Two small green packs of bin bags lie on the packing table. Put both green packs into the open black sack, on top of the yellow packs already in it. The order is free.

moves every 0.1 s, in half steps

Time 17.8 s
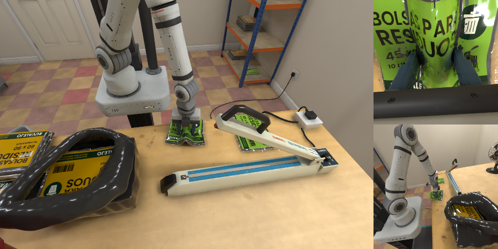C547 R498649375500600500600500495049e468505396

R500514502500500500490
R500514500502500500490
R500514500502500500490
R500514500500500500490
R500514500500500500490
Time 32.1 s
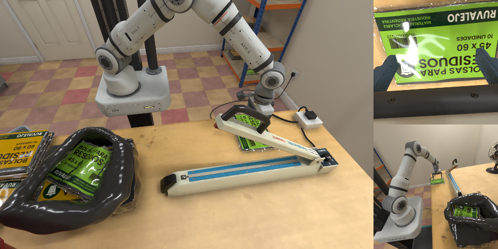C547 R568634376500600500488500599108e495525403

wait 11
R503508504
R507518507
R510524509
R507524507
R505524503
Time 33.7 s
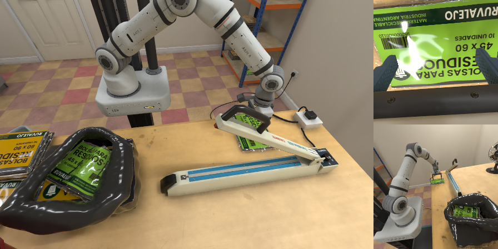C547 R570639378500600500488500599108e497528403

R502522502
R500518500
R500516500
R500514500
R500514500
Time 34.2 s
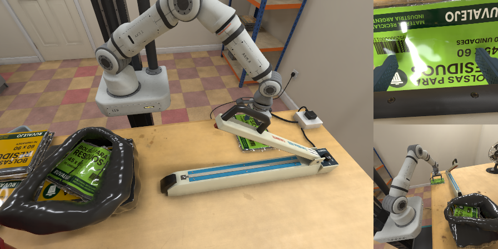C547 R570644378500600500488500599108e499530402

R500514500
R500514500
R500512500
R500512500
R500512500
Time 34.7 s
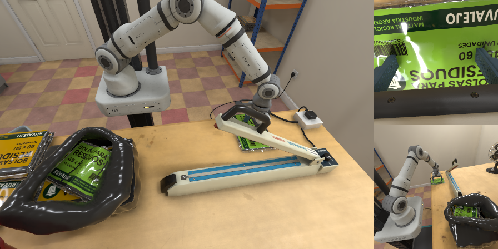C547 R570647378501600500488500599108e500532402

hold
hold
hold
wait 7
R498512500
R498518500500500502490
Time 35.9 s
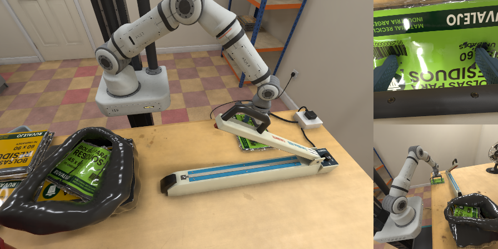C547 R570648378501600500488500599108e500532402

R498518500500500502490
R498514500500500500490
R498514500498500500490
R498514498498500502490
R498514498500500502490
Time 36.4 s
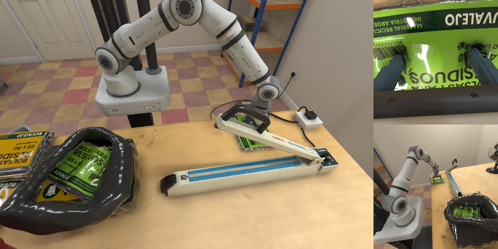C547 R570648378500600500488500599090e500533402

R500512498500500500490
R498512498498500500490
R498512500500500502490
R498512502500500502490
R498512500500500500490
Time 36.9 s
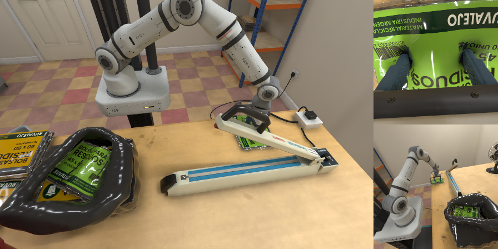C547 R570648378501600500488500599070e500533402

R498512500500500500490
R498512500500500502490
R498512500500500502490
R498514500500500502490
R498514500500500500490
